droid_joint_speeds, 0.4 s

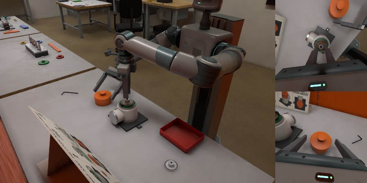R joints 52 33 -52 123 -152 79 45, 692 -85 52, 77 32 -55, 38 -92 0, 128. L joints 101 26 -84 86 -81 101 21, 649 121 150, 0 0 -100, -66 -75 0, 30. Torso joints 605. Base. Camera 1018 852 665, -43 -73 -52, -86 51 0

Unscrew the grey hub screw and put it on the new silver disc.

[0.27, 0.17, 0.17, -0.07, 0.79, -0.24, -0.49, 0.00, 0.03, 0.00, -0.05, 0.01, 0.02, -0.03, -1.90, 0.77, 0.000, 0.000, 0.000, 0.000]
